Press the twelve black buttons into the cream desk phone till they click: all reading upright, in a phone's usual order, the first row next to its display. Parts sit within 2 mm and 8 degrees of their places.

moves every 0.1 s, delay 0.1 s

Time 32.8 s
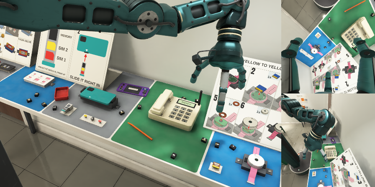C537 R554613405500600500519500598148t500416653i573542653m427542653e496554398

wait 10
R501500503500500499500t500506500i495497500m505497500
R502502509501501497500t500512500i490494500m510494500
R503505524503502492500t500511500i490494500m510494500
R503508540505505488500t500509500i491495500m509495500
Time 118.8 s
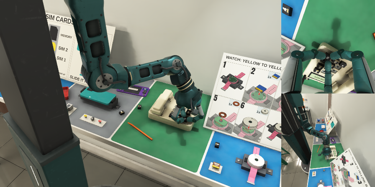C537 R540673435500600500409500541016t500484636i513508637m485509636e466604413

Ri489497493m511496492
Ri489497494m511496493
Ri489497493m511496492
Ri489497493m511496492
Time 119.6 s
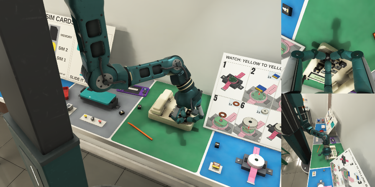C537 R540673435500600500409500541016t500484636i513508637m485509636e466604413

R500506500i489497494m511496493
R500507500i489497494m511496493
R501501500i489497494m511496493
Ri489497494m511496493
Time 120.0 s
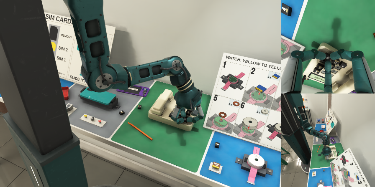C537 R540673435500600501409500541016t500484636i513508637m485509636e466604413

Ri489497493m511496493
Rt500501500i489497493m511496493
Ri489497493m511496493
Ri489497493m511496493
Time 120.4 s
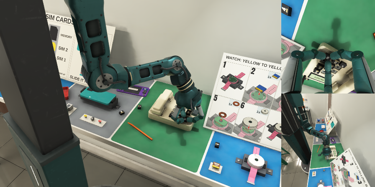C537 R540673435500600500409499541016t500484636i513508637m485509636e466604413

Ri490497494m510496494
R500501500i495499498m505498498
Rt500499500i501500500m499500500
hold
Rt500498500i502501500m498501500
Rt500497500i503502500m497502500
R500500500
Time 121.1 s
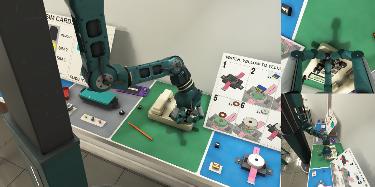C537 R540673435500600500409500541018t500483636i514508637m484509636e466604413

Rm497502501
Rm497502501
R500497501
R499493502m497502502
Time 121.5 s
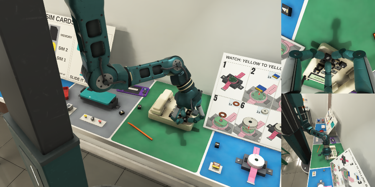C537 R540673435500600500409500541023t500480636i516509637m482510635e466604413

R492484503
R482475505500501500500t500499500i502501499m500500501
R466476509500503500500t500497501i503502500
R450484513500505500500i503502500
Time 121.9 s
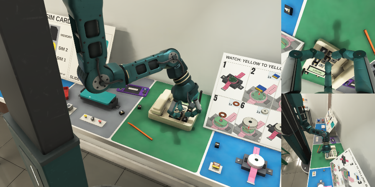C537 R535665436500600500409500542025t500480636i517510636m480511637e463604411

R438492516500506500500t500498500
R433497519500507501500
R432502520500507501500
R431506521500507501500
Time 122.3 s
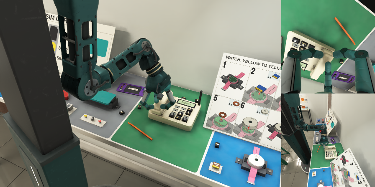C537 R509662444501600500413501550029t500477636i520511637m481511637e455603401

R435513519500506501500
R441521517500506502500
R454526514500505502500
R469527510
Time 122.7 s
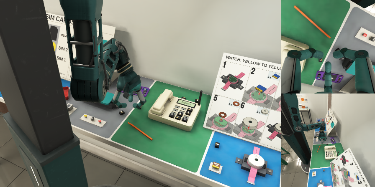C537 R484668451502600499418502557029t500477636i520511637m481511637e461603396

R483522505500502502500
R493514502
R498506500
R500502500
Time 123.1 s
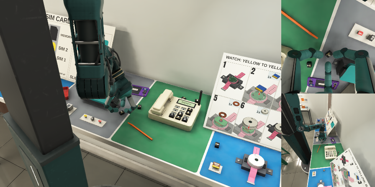C537 R478676453500600499419501559029t500477636i520511637m481511637e464603400

hold
hold
hold
R499502501
R499504502501499500500
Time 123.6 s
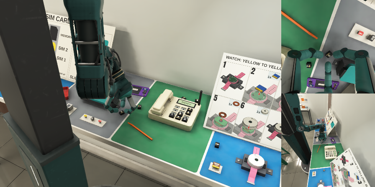C537 R478676453500600499419500559029t500477636i520511637m481511637e464603400

R499505503
R499505502500499500500
R499505503500499500500
R500505502
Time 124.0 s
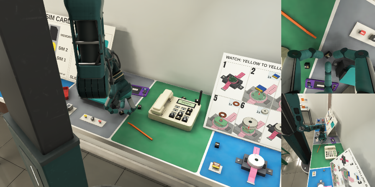C537 R477678454500600500418500558029t500477636i520511637m481511637e464604401

R500505501
R500505500
R500504500
R500503500
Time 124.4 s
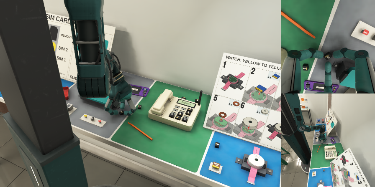C537 R477681455500600500418500558029t500477636i520511637m481511637e464604402

hold
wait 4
R500499500
hold
hold
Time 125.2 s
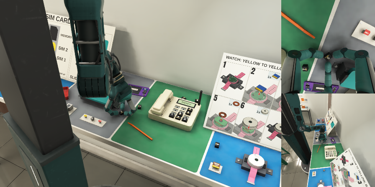C537 R477681455500600500418500558029t500477636i520511637m481511637e464604402

hold
Rt500505500i495497499m505497499
hold
R500499499t500505500i495497500m505497500
Rt500504500i496498500m504498500
